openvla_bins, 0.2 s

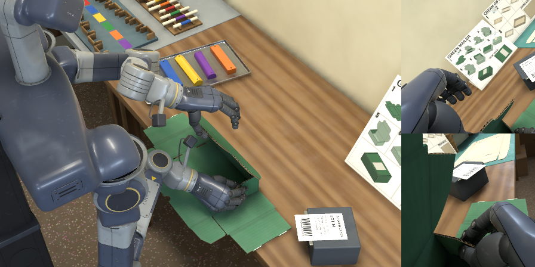R 107 145 1575, 73 4 69, 54 58 -61, 0, tips 16 38 124, 21 50 125, 5 50 125, -12 49 121, -28 48 110. L 42 -12 1412, 37 62 69, -92 36 17, 60, tips 15 -9 125, 21 -84 125, 4 -84 125, -12 -85 122, -27 -87 109. Base. Camera 1259, -3 -71 -70

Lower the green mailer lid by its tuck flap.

128 128 128 128 128 128 0 128 128 128 128 128 128 128 128 128 128 128 128 128 128 128 133 140 138 128 128 128 160 128 128 128 128 128 128 128 128 128 128 128 128 128 128 128 128 128 128
